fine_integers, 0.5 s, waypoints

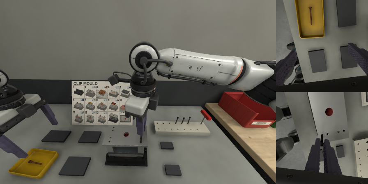R 382 -15 228, 0 0 -100, 92 -39 0, 9. L 395 397 177, 0 0 -100, 100 -4 0, 128. Base. Camera 160 -1 526, 86 -1 -51, -1 -100 0
38245,-1521,22826,-26159,-17374,-75,883,39467,39671,17705,22618,21746,21,12790,0,0,0

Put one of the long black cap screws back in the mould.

38231,-1367,18049,-26158,-17375,-75,16,39467,39671,17707,22619,21746,22,12790,1,-19,-2
